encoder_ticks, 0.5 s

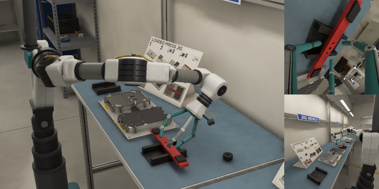R joints 114 55 -128 77 120 -113 -161, 428 -501 904, -70 3 -71, -71 3 70, 70, tips 0 -42 199, 36 21 200, -35 21 199. Torso joints 291. Base. Camera -158 -1678 1693, 34 85 -40, 92 -39 -3
3344,2673,587,2926,3412,759,213,70,0,-42,199,36,21,200,-35,21,199,291,0,0,2048

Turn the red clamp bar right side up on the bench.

3364,2713,586,2987,3404,759,242,69,0,-41,199,36,21,200,-35,21,199,291,0,0,2048
